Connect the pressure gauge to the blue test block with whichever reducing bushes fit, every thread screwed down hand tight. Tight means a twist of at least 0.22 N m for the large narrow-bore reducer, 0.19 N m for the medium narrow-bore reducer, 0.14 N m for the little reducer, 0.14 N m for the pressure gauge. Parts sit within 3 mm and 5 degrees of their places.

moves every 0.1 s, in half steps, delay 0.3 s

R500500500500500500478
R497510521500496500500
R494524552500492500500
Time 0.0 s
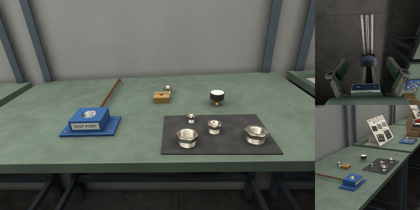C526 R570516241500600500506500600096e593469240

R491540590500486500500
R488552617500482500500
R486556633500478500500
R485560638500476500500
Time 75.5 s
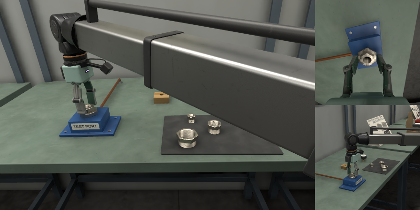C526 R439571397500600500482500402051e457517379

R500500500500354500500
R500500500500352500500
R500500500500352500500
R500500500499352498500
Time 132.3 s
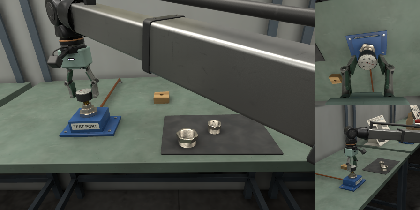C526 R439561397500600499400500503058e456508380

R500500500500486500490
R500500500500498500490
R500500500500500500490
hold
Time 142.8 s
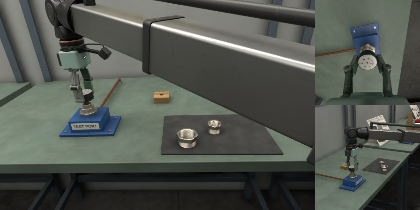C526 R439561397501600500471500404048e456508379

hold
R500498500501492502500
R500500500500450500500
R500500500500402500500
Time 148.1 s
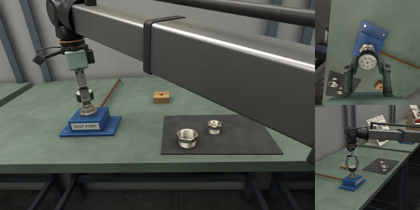C526 R439561397500600500472500596048e457508379

R499502498500644500500
R499502498500644500500
R499500498500646500500
R500500500500646500500
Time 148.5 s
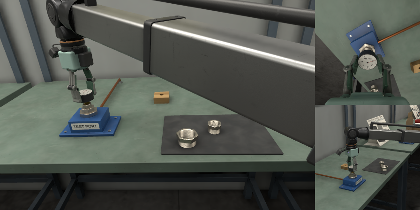C526 R439561397499600500556500583048e457508379

R500500500500646500500
R500500500500644500500
R500500500500644500500
R500500500500646500500
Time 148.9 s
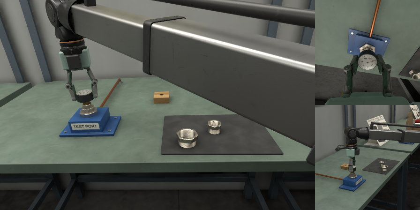C526 R439561397500600501600500510048e457508379

R500502500500646500500
R500502500500646500500
R500502500500644500500
R500500500500644500500
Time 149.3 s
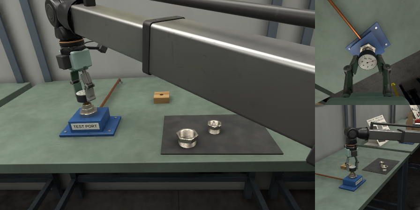C526 R439561397500600501571500430048e456508379

R500500500500638500500
R500500500500602500500
R500500500500558500510
R500500500500524500500
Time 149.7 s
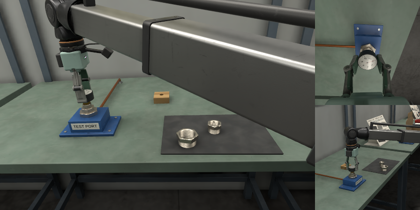C526 R439561397501600500492500400048e456508379

hold
hold
R500500500500490500500
R500500500500450500500
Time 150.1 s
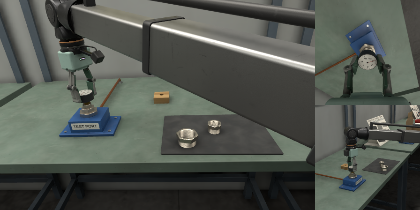C526 R439561397501600500448500415050e456508379

R500500500500402500500
R500500500500368500500
R500500500500356500500
R500500500500354500500
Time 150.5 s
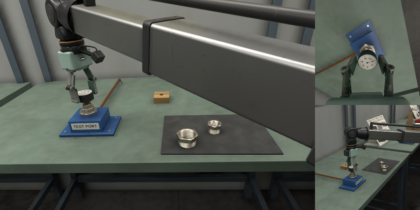C526 R439561397501600500454500411058e456508379

R500500500500354500500
R500500500500352500500
R500500500500352500500
R500500500500352500500
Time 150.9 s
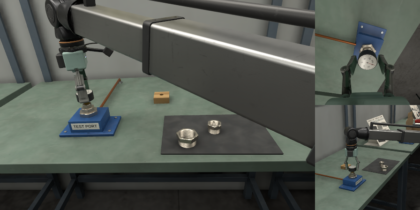C526 R439561397501600500534500406058e456508379

R500500500500354500500
R500500500500354500500
R500500500500358500500
R500500500499376498500
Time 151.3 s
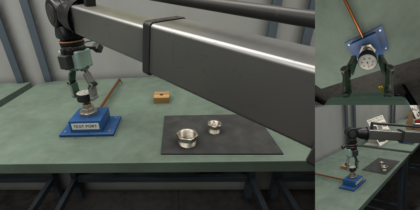C526 R439561397500600501595500467058e457508379

R500500500499404498460
R500502500500442500460
R499502498500474500460
R500500500500492500460
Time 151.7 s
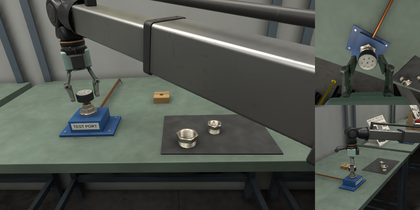C526 R439561397499600500587500549058e457508379

R499500498500498500490
R500500500500500500490
R500500500500500500490
hold
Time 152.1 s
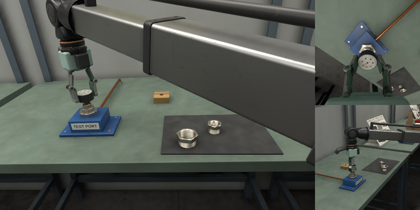C526 R439562397500600500572500570048e457509379

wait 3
R499500498500548500500
R499500498500596500500
R500500500500632500500
R500500500500640500500
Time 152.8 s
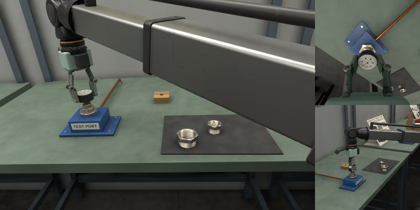C526 R439562397500600500572500569048e457509379

R500500500500642500500
R500500500500644500500
R500500500500644500500
R500500500500642500500
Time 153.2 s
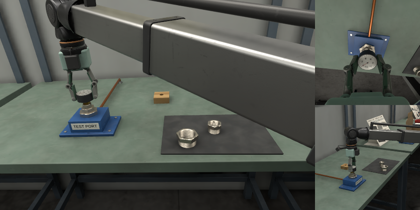C526 R439562397500600500600500501048e457509379

R500500500500642500500
R500500500500638500500
R500500500500612500500
R500500500500582500500
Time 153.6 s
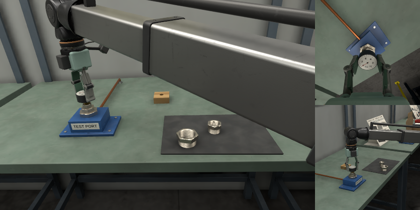C526 R439562397500600500566500425048e456509379

R500500500500566500500
R500500500500562500500
R500500500500546500500
hold
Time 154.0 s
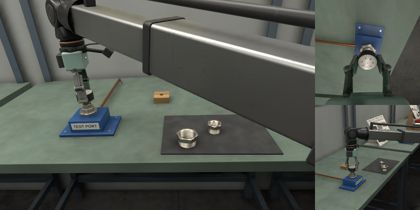C526 R439562397500600500508500400048e456509379

hold
hold
hold
R500500500500504500516
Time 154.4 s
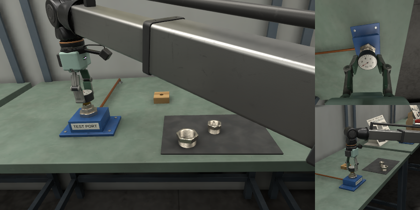C526 R439562397500600500485500401048e456509379

hold
hold
hold
hold
hold
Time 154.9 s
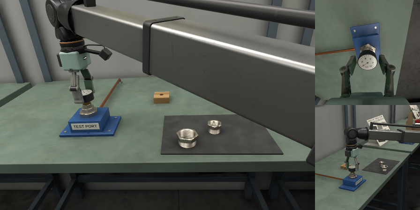C526 R439562397500600500484500401065e456509379

R500464500500500500532
R500428500
R500398500
R500398500
R500430500
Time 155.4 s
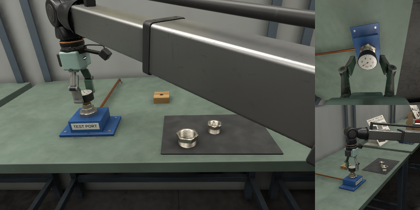C526 R439561397500600500483500401064e456508379

hold
R500492500
hold
hold
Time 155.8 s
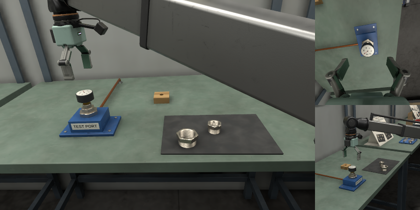C526 R439545397500600500483500401096e456493380

hold
hold
hold
hold
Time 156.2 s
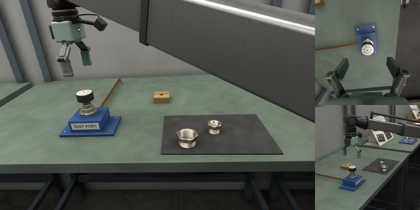C526 R439543397500600500483500401096e456492380

hold
hold
hold
hold
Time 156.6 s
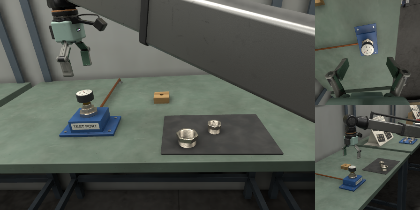C526 R439543397500600500483500401096e456492380

done
